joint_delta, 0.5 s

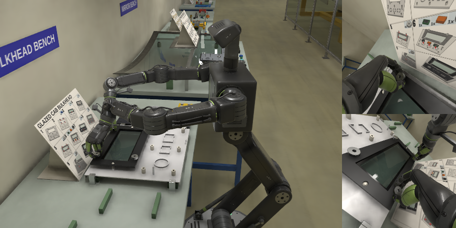R joints 82 22 -82 52 115 -73 -67, 589 -87 81, 0 0 -100, -3 100 0, 20, tips 16 29 124, 25 63 125, 5 64 125, -10 42 56, -22 42 51. L joints 87 18 -94 69 53 -93 103, 627 160 82, 0 0 -100, -63 -78 0, 20, tips 16 -29 124, 23 -64 125, 6 -65 125, -10 -41 57, -22 -41 52. Torso joints 428. Base. Camera 291 1362 846, 0 -90 -43, -100 1 -1

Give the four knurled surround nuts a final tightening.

R500544487591457589660485t502532487i497484494m500483492r500500500l501500500 L500548498563483566418485t503469487i499516494m499515493r499499499l500500500 B500500500
